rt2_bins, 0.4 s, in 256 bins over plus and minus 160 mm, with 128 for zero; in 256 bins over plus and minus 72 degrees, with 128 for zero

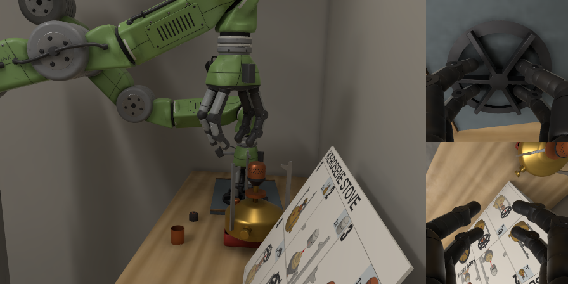R 589 -139 276, 0 0 -100, 80 61 0, 37, tips 19 -27 147, 18 26 147, -18 26 146, -18 -26 146. L 613 250 24, 0 0 -100, 16 99 0, 43, tips 19 29 147, 18 -30 147, -18 -30 147, -18 30 147. Base. Camera 622 -833 427, -9 97 -22, 99 10 2

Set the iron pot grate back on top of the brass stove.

0 128 128 128 128 128 128 180 128 128 128 128 128 128 128 128 128 128 128 128 128 128 128 128 128 128 201 128 125 128 128 132 128 128 132 128 128 124 128 128 128 128
